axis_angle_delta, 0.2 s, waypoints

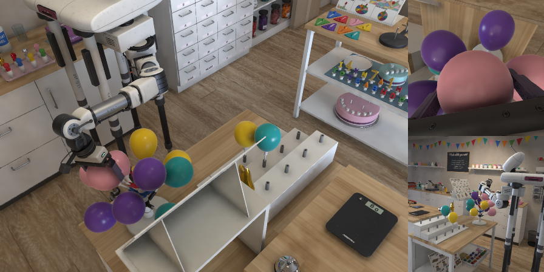R 590 -508 1138, 20 16 -97, -92 -30 -24, 110. Base. Camera 1327 -839 2004, -48 53 -70, 77 63 -5

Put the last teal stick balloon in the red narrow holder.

position: -0.7 1.1 1.3; rotation: 0.22 -0.70 -0.68 0.1
base: 0.0 0.0 0.0
